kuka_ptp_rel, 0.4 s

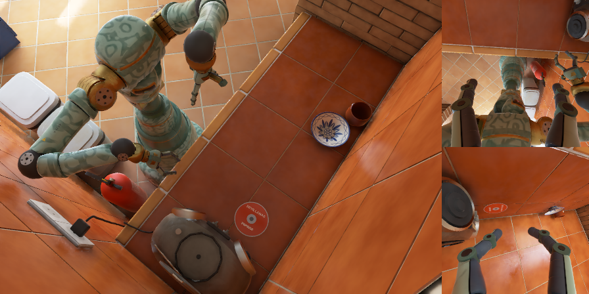R joints 29 91 -22 142 -114 44 136, 362 -194 161, 70 39 -60, -36 92 17, 29, tips 0 -21 96, 0 20 97. L joints 137 6 -88 60 -54 115 -27, 358 -16 385, 0 0 -100, 0 -100 0, 83, tips 0 50 96, 0 -49 97. Torso joints 394. Camera 648 -319 1093, -21 26 -94, 80 60 -1

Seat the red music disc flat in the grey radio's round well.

R: PTP_REL {A1 10.03, A2 -30.76, A3 -11.35, A4 -13.57, A5 -18.12, A6 17.10, A7 -2.86}
R: GRIP(30.4)
L: PTP_REL {A1 0.12, A2 0.09, A3 0.03, A4 0.08, A5 0.08, A6 0.05, A7 0.06}
